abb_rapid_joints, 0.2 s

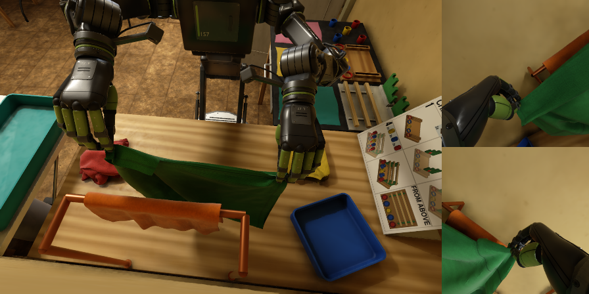R joints 108 26 -80 67 57 -60 43, 713 -130 476, 48 4 -88, 87 8 48, 0, tips 16 48 121, 22 60 125, 4 57 124, -12 55 122, -28 57 109. L joints 83 29 -50 78 34 -70 36, 711 198 404, 48 0 -87, -87 0 -48, 0, tips 17 -46 122, 22 -60 126, 4 -56 124, -12 -52 122, -27 -53 109. Torso joints 431. Base. Camera 907 92 812, -51 -5 -86, -10 100 0
T_ROB_R: MoveAbsJ [108.2,25.5,-80.2,67.1,56.8,-60.3,42.9], vmax, fine, tool0;
T_ROB_R: g_MoveTo 0.0;
T_ROB_R: Set_thumb [16.1,47.5,120.6];
T_ROB_R: Set_index [22.2,59.5,125.2];
T_ROB_R: Set_middle [4.3,57.4,123.8];
T_ROB_R: Set_ring [-12.2,54.7,121.6];
T_ROB_R: Set_little [-27.9,56.5,109.0];
T_ROB_L: MoveAbsJ [83.1,29.5,-50.0,77.9,34.2,-69.8,35.5], vmax, fine, tool0;
T_ROB_L: g_MoveTo 0.0;
T_ROB_L: Set_thumb [17.0,-46.4,121.6];
T_ROB_L: Set_index [21.6,-59.8,125.9];
T_ROB_L: Set_middle [4.0,-56.2,124.4];
T_ROB_L: Set_ring [-12.3,-52.0,121.8];
T_ROB_L: Set_little [-27.3,-53.4,109.4];
Set_torso [430.8];
Set_base [0.0,0.0,0.0];

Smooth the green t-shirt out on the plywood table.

T_ROB_R: MoveAbsJ [106.9,23.1,-79.8,61.4,55.0,-55.9,41.0], vmax, fine, tool0;
T_ROB_R: Set_thumb [19.0,66.2,110.7];
T_ROB_R: Set_index [20.3,43.3,118.8];
T_ROB_R: Set_middle [4.0,53.1,121.6];
T_ROB_R: Set_ring [-12.2,55.0,121.6];
T_ROB_R: Set_little [-27.8,56.5,109.0];
T_ROB_L: MoveAbsJ [83.4,27.1,-50.2,72.2,32.0,-65.0,34.6], vmax, fine, tool0;
T_ROB_L: Set_thumb [18.6,-67.6,110.6];
T_ROB_L: Set_index [20.3,-41.3,118.5];
T_ROB_L: Set_middle [4.4,-49.7,121.3];
T_ROB_L: Set_little [-27.2,-53.4,109.4];
